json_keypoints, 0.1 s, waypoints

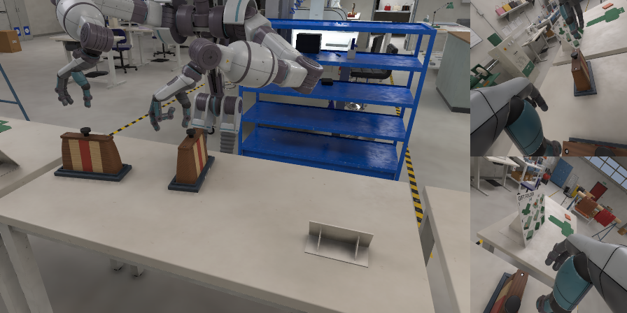R 733 -193 265, 1 0 -100, 0 -100 0, 67, tips 21 15 153, 34 103 154, 9 102 154. L 745 196 234, 0 0 -100, -66 76 -1, 46, tips 21 -13 152, 22 -103 153, 9 -54 92. Base. Camera 1639 749 627, -84 -31 -44, -35 94 1
{"right": {"points": [731.3, -192.8, 385.2, 732.3, -149.3, 265.1, 732.8, -236.6, 265.2], "thumb": [20.7, 14.8, 152.8], "index": [34.1, 103.4, 154.2], "middle": [9.3, 101.8, 154.1]}, "left": {"points": [744.4, 196.9, 354.3, 723.1, 221.1, 234.2, 766.2, 171.5, 234.5], "thumb": [21.1, -12.6, 151.9], "index": [21.5, -103.0, 153.3], "middle": [8.8, -54.3, 92.3]}, "base": [0.0, 0.0, 0.000]}

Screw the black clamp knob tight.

{"right": {"points": [716.6, -214.7, 396.8, 716.0, -165.3, 276.6, 716.6, -265.2, 277.1], "thumb": [20.9, 8.0, 152.8], "index": [34.1, 108.8, 154.1], "middle": [9.3, 107.5, 154.1]}, "left": {"points": [744.8, 195.8, 354.2, 722.9, 220.4, 234.2, 766.0, 170.9, 234.2], "thumb": [21.2, -12.5, 151.9], "middle": [8.9, -54.1, 92.1]}, "base": [0.1, -0.2, 0.000]}
